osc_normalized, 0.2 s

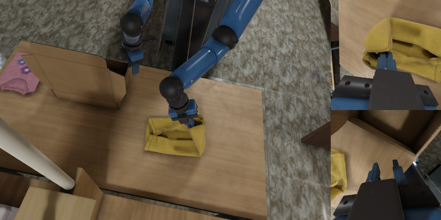R 361 -156 153, 0 0 -100, -69 -73 0, 33. L 511 143 126, -4 45 -89, 27 -85 -45, 4. Base. Camera 929 99 901, -49 -8 -87, -32 94 10

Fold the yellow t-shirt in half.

[0.000, 0.000, 0.000, 0.000, 0.000, 0.000, 0.30, 0.038, -0.124, -0.059, 0.025, -0.005, -0.003, 0.97, 0.000, 0.000, 0.000]
